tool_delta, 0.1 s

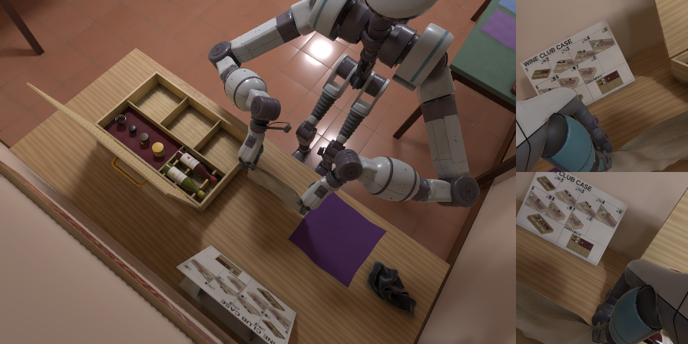R 73 1205 555, 10 99 -6, -61 1 -79, 0, tips 21 45 155, 30 63 155, 5 62 155. L 270 1206 406, -11 99 8, 60 0 80, 0, tips 21 -46 153, 31 -63 155, 6 -64 154. Base. Camera 2197, 7 91 40, 100 -8 0

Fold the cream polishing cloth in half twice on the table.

R500500500t502519494i499490497m501495498 L500500500t501486495i499510496m500504498 B500500500
